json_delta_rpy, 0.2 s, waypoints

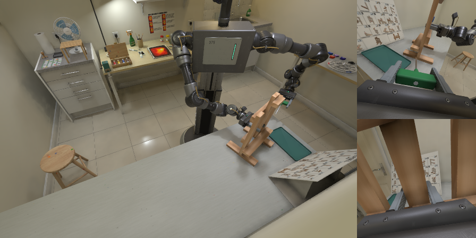R 452 264 201, 70 71 -1, 71 -70 0, 48. L 183 499 166, 77 -54 -34, -57 -82 1, 75. Base. Camera 1135 -186 975, -69 -6 -73, -7 100 -2

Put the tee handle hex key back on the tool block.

{"right": {"position": {"x": -2.1, "y": -0.8, "z": 0.3}, "rotation": {"roll": 0.3, "pitch": -0.1, "yaw": 0.0}, "grip": 0.34}, "left": {"position": {"x": -1.1, "y": -0.7, "z": 0.9}, "rotation": {"roll": 0.0, "pitch": -0.1, "yaw": 0.0}, "grip": 0.59}}
